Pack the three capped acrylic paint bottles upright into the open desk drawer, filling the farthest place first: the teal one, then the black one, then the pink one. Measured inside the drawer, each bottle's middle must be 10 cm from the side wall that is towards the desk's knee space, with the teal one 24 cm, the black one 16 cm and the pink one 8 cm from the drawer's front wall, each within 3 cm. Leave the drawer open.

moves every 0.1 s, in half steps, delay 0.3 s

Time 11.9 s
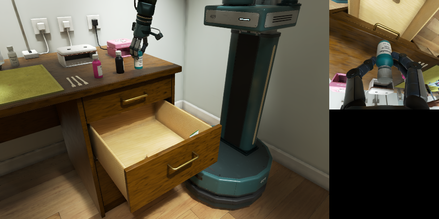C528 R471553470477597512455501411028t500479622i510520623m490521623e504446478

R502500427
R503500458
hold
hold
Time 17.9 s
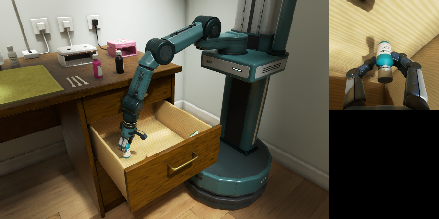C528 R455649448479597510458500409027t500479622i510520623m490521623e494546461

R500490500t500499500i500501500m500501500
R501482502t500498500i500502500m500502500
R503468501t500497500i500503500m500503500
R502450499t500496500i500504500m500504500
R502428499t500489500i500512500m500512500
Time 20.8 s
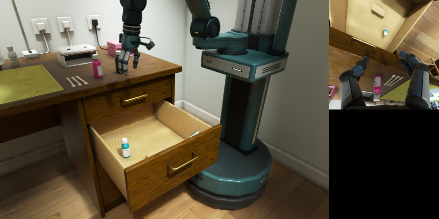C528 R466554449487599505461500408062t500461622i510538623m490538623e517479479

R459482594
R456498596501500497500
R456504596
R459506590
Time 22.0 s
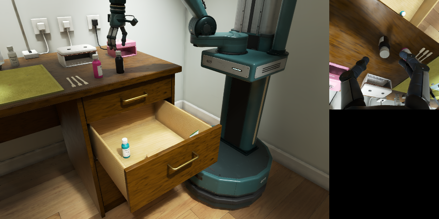C528 R450546487490599504462500408062t500461622i510538623m490538623e510480499

R504498498
hold
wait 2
R499516503t500502500i500499500m500499500
R497536504t500506500i500496500m500496500
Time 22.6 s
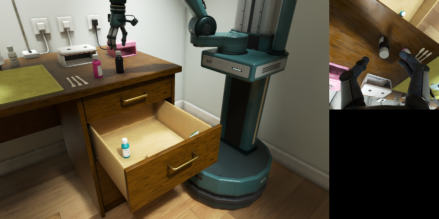C528 R450546487490599504462500408062t500461622i510538623m490538623e511480499

R496552502t500501500i500499500m500499500
R496562502t500505500i500496500m500496500
R497558504t500499500i500499500m500499500
R499546503t500499500
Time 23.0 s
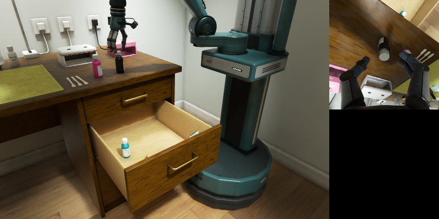C528 R449551487491599504462500408057t500464622i510536623m490536623e508481499

R501524502t500499500
R503506501
hold
hold
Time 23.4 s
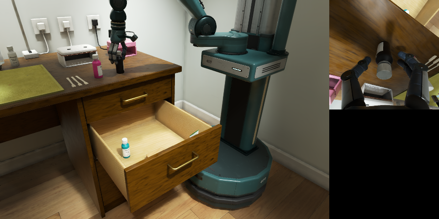C528 R448563488491599504462500408056t500464622i510535623m490534623e505484498

Rt500504500i500496500m500496500
Rt500505500i500495500m500495500
Rt500505500m500495500
Rt500505500i500495500m500495500
Rt500505500i500495500m500495500
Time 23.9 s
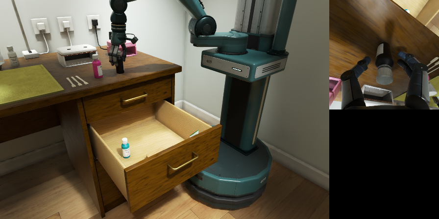C528 R449563488490599504462500408053t500466622i510533624m490533623e505483498

Rt500505500i500495500m500495500
Rt500505500i500494500m500495500
Rt500505500i500494500m500494500
Rt500505500i500494500m500494500
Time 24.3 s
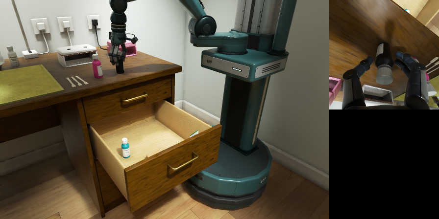C528 R449563488490599504462500408041t500472622i510528624m490527623e505483498

Rt500505500i500494500m500494500
Rt500501500i500499500m500494500
Rt500502499i500498499m500498499
Rt500506498i500495498m500497498
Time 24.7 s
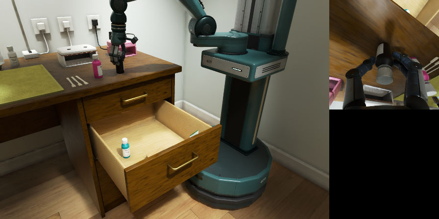C528 R449563488490599504462500408030t500477623i510522624m490521623e505483498

Rt500510497i500493498m500495498
R502496499t500508498i500494499
R502482499
R503466494
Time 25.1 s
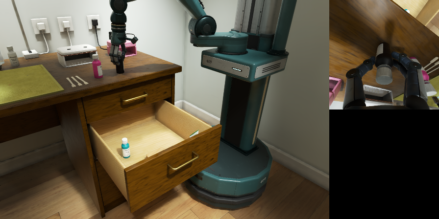C528 R449563488490599504462500408028t500478622i510521623m490520623e505483498

R514456475i500494498
R526456450t500508498
R536474431500498500500i500493498
R541492419500496500500t500509497m500494498
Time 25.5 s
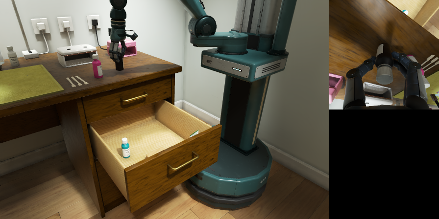C528 R450557485490599504462500408028t500478622i510521624m490520623e508482498

R544500416t500510497i500492498m500493498
R543500414500498500500
R544498413500498500500
R543496414500496500500
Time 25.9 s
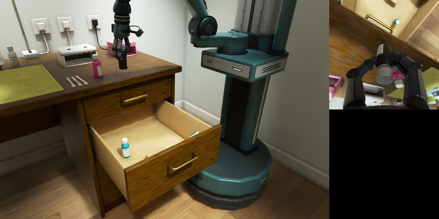C528 R458554469490599504463500407027t500478622i510521623m490520623e513480490

R539496425
R533498442
R519498467497500499500
hold
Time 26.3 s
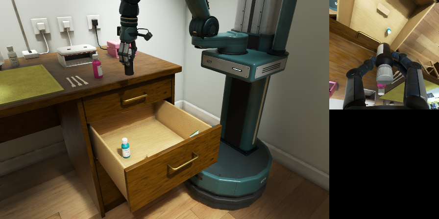C528 R467553450490599504465501406027t500479622i510520623m490520623e517479480

hold
hold
hold
hold
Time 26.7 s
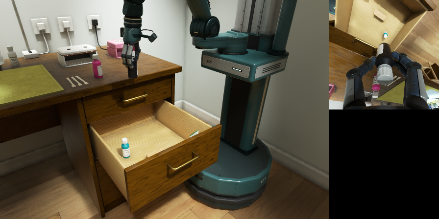C528 R469553446490599503465500406027t500479622i510520623m490520623e518479478

R500500504
hold
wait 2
R500518496
R497542490
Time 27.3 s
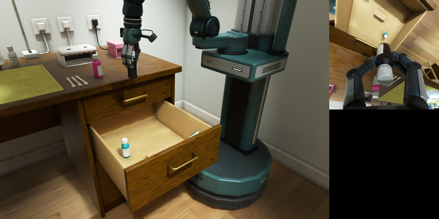C528 R469554446490599503465500406027t500479622i510520623m490520623e518479478

R494568485
R492588481500498500500
R492600477
R492604472498498501500
R494604472498496501500
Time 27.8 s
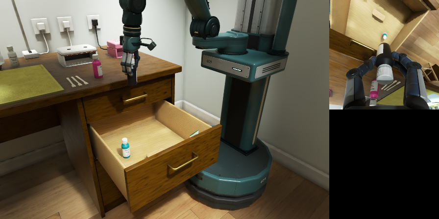C528 R468565444491599504466500406027t500479622i510520623m490520623e513484473

R496604475
R497606477498496501500
R496606480
R496606484497496499500
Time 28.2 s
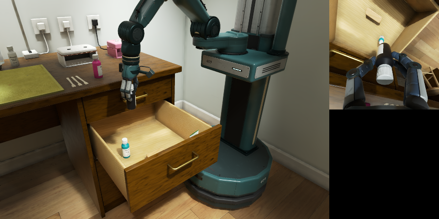C528 R466588437491600503468500405027t500479622i510520623m490520623e505496463

R496608488
R499606494498498501500
R502604495496498502500
R500604500496498502500
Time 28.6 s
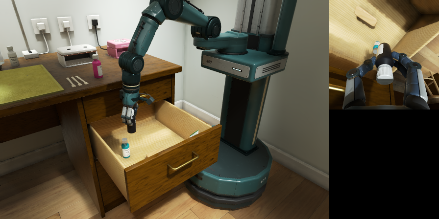C528 R465612433492600503470500405027t500479622i510520623m490520623e499514456

R500602504498498501500
R500588504
R499572503
R498550501
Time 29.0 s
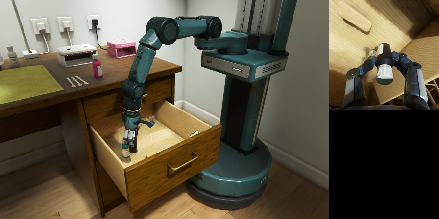C528 R465635432491600501471499404027t500479622i510520623m490520623e497535454

R501528502
R501512502
hold
hold
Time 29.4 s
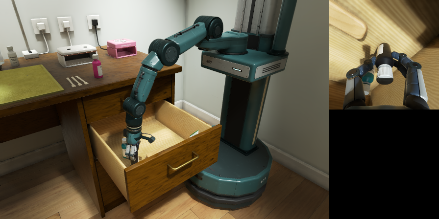C528 R465649433492600501471499404027t500479622i510520623m490520623e499548455

R503498501t500507498i500494498m500495499
R503494501t500502500i500498500m500498500
R501490502t500499500i500501500m500501500
R500482500t500498500i500502500m500502500
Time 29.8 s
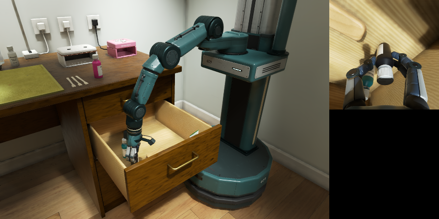C528 R465650433491600501471499404027t500479622i510520623m490520623e499549455

R500466500t500497500i500503500m500503500
R501450502t500496500i500504500m500504500
R501428502t500489500i500512500m500512500
R501412502t500487500i500513500m500514500
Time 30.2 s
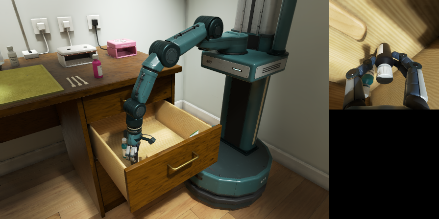C528 R465648432491600501472499404031t500476622i510522623m490521623e498544454

R501412502t500490500
R501426502e505438513
R501456502
hold
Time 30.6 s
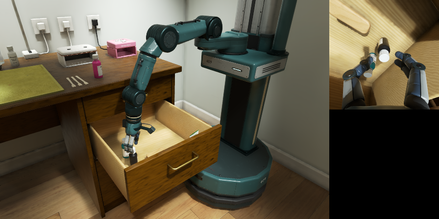C528 R465632432491600501472498404053t500465622i510533624m490533623e497526454

hold
hold
R501478502t500499500i500502500m500502500
R503454501500498500500
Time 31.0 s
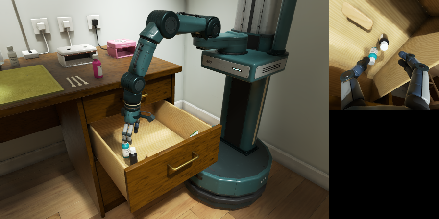C528 R465624432491600501471498404060t500462622i510536624m490537623e497522455

R503426501500496500500t500499500m500501500
R503406501500494500500
R501394502501490502500
R497390504501488502500
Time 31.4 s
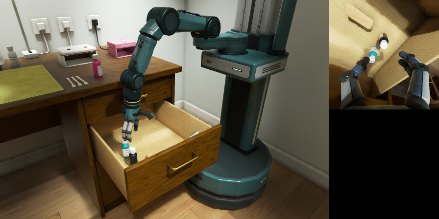C528 R466617432491600501472499404062t500462622i510538624m490538623e499514457

R493388504501486502500
R491388505501482502500
R491388505502480504500
R490388503502480504500
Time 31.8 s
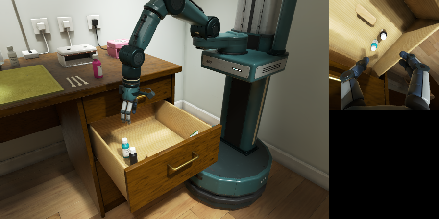C528 R465594433489599500480498402062t500461622i510538624m490538623e505498462

R489386508502480504500
R485388515502480504500
R476396527501480502500
R463410542501480502500
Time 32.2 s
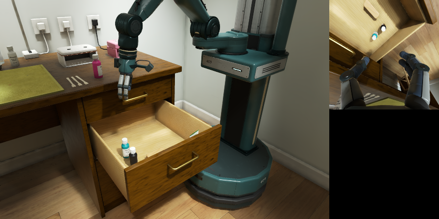C528 R463570433487599499495499400062t500461622i510538624m490538623e511488469

R450432560501482502500
R440454575500482504500
R435480582500486504500
R432496586501490502500
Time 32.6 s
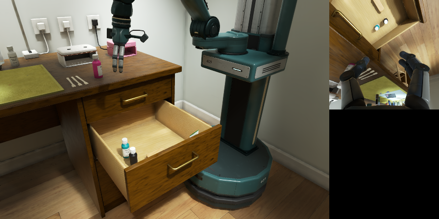C528 R457549440485599498510499401062t500461622i510538624m490538623e511484476

R431502587501492502500
R431504584
R438506576
R451504565
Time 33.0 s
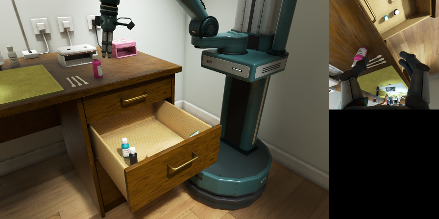C528 R442545457484599496520500402062t500461622i510538624m490538623e503488485

R473502539
R491500514
hold
R502498499500498500500
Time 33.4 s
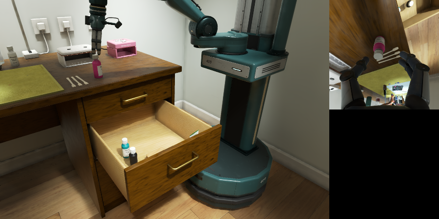C528 R430546473483599496521500402062t500461622i510538624m490538623e495495490

hold
hold
hold
hold
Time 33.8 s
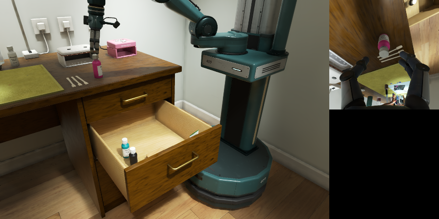C528 R429546473483599496522500402062t500461622i510538624m490538623e494495490

R504498498
hold
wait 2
R503514501t500501500i500499500m500499500
R501532502t500505500i500496500m500496500
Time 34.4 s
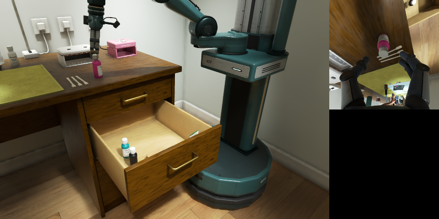C528 R429546473483599496522500402062t500461622i510538624m490538623e494495490

R501548502t500501500i500499500m500499500
R501558502t500504500i500497500m500496500
R501554502t500500499i500500499m500499500
R501542502t500504500i500497500m500497500
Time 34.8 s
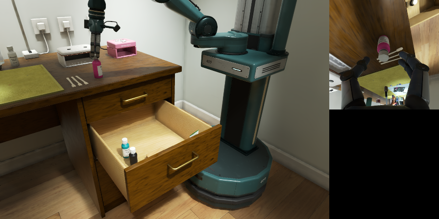C528 R429552473483599496522500402058t500464622i510536624m490536623e494495490

R503522501t500499500i500499500m500500499
R502506499m500501500
Rm500501500
hold
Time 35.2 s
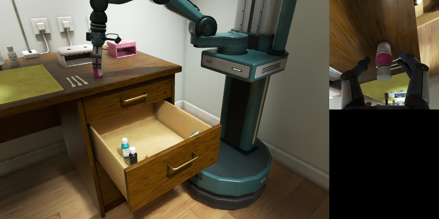C528 R429562473483599496522500402054t500466622i510534623m490534623e494496491

Rt500504500i500496500m500496500
Rt500505500i500495500m500495500
Rt500505500i500495500m500495500
Rt500505500i500495500m500495500
Rt500505500i500495500m500495500
Rt500505500i500495500m500495500
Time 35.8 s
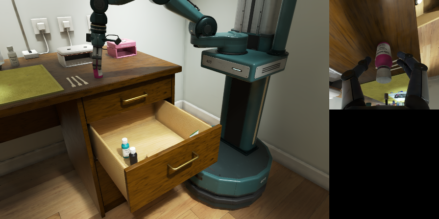C528 R429562473483599496522500402049t500468622i510531623m490532623e494496490

Rt500505500i500495500m500495500
Rt500505500i500495500m500495500
Rt500505500i500495500m500495500
Rt500505500i500495500m500495500
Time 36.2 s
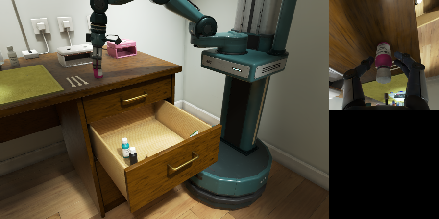C528 R429562473483599496522500402038t500473622i510526623m490526623e494496490

Rt500501500i500495500m500498500
Ri500494500m500500499
R503496501t500503499i500499499m500498499
R503482501t500508498i500498499m500496499
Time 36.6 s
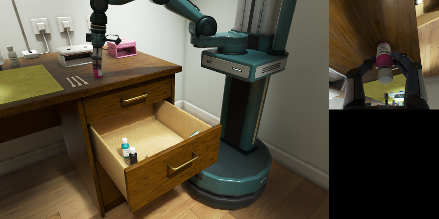C528 R429562473483599496522500402030t500478623i510520623m490522623e494496490

R507466496t500510497i500496498m500494499
R520458478500498500500t500508498
R537458458500494500500i500494498
R550474442501484502500m500493499
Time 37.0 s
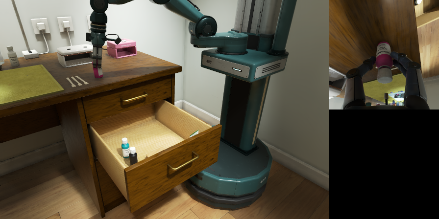C528 R429559473483599496522500402028t500478622i510520623m490522623e494495490

R559490432500476500500t500509497i500494498m500492498
R559498432500470500500t500510497i500493498
R556500434500468500500m500492498
R557498433500468500500e525490482
